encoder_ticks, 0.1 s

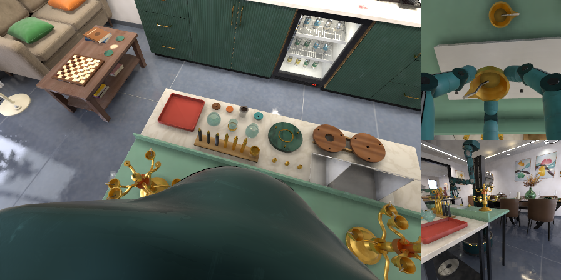R joints 41 -11 111 -45 -95 -102, 202 -222 927, -7 -5 -100, 58 81 -8, 40, tips 0 -28 152, 24 14 152, -25 15 152. Torso joints 844. Base. Camera 91 18 1719, 44 13 -89, 28 -96 0
2511,1928,3314,1540,962,884,40,0,-28,152,24,14,152,-25,15,152,844,0,0,2048

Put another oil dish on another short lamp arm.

2428,1909,3364,1551,937,853,25,0,-16,148,8,4,145,-8,4,145,844,0,0,2048
